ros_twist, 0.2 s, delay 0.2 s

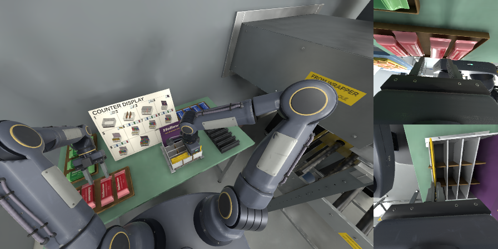R 343 -118 969, 0 0 -100, 98 20 0, 2. L 346 317 933, -69 -13 -71, 18 -98 0, 57. Base. Camera 48 -21 1533, 63 -18 -75, -27 -96 0

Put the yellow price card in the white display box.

right_twist: {linear: {x: 0.000, y: 0.003, z: -0.020}, angular: {x: 0.00, y: 0.00, z: 0.00}}
right_gripper: {position: 0.000}
left_twist: {linear: {x: 0.000, y: 0.000, z: 0.000}, angular: {x: 0.00, y: 0.00, z: 0.00}}
left_gripper: {position: 0.057}
cmd_vel: {linear: {x: 0.000, y: 0.000}, angular: {z: 0.00}}
